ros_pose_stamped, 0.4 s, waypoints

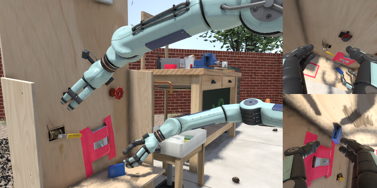R 957 -100 86, 69 47 -56, -68 68 -27, 60, tips 0 -42 177, 15 41 178, -15 41 178. L 920 219 419, 83 -2 -55, 26 -87 42, 100, tips 0 62 177, 15 -60 178, -15 -60 178. Camera 299 706 477, 58 -81 -7, -81 -58 1
right_pose: {position: {x: 0.9570, y: -0.0999, z: 0.0861}, orientation: {x: -0.395, y: 0.790, z: 0.063, w: 0.465}}
right_gripper: {position: 0.0601}
right_thumb: {thumb_x: 0.0000, thumb_y: -0.0419, thumb_z: 0.1766}
right_index: {index_x: 0.0152, index_y: 0.0407, index_z: 0.1780}
right_middle: {middle_x: -0.0152, middle_y: 0.0407, middle_z: 0.1780}
left_pose: {position: {x: 0.9195, y: 0.2186, z: 0.4194}, orientation: {x: 0.853, y: 0.220, z: 0.456, w: 0.127}}
left_gripper: {position: 0.0998}
left_thumb: {thumb_x: 0.0000, thumb_y: 0.0622, thumb_z: 0.1765}
left_index: {index_x: 0.0152, index_y: -0.0601, index_z: 0.1784}
left_middle: {middle_x: -0.0152, middle_y: -0.0601, middle_z: 0.1784}

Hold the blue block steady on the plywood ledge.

right_pose: {position: {x: 0.9760, y: -0.0572, z: 0.0483}, orientation: {x: -0.398, y: 0.789, z: 0.062, w: 0.463}}
right_gripper: {position: 0.0421}
right_thumb: {thumb_x: 0.0000, thumb_y: -0.0351, thumb_z: 0.1766}
right_index: {index_x: 0.0152, index_y: 0.0337, index_z: 0.1780}
right_middle: {middle_x: -0.0152, middle_y: 0.0337, middle_z: 0.1780}
left_pose: {position: {x: 0.9197, y: 0.2187, z: 0.4191}, orientation: {x: 0.853, y: 0.220, z: 0.455, w: 0.127}}
left_gripper: {position: 0.1003}
left_index: {index_x: 0.0152, index_y: -0.0605, index_z: 0.1783}
left_middle: {middle_x: -0.0152, middle_y: -0.0605, middle_z: 0.1783}
